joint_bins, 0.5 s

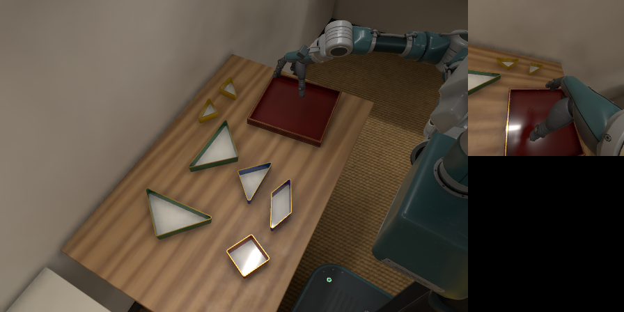R joints 36 80 -33 117 61 -67 62, 507 -325 152, 5 23 -97, 93 -36 -4, 96, tips 15 -12 123, 24 105 124, 6 106 125, -10 40 67, -22 39 60. Torso joints 658. Camera 167 436 908, 35 -47 -81, -83 -56 -3

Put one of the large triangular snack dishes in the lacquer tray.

201 52 59 104 103 85 141 255 128 128 128 128 128 128 128 128 128 128 128 128 128 128 128 129
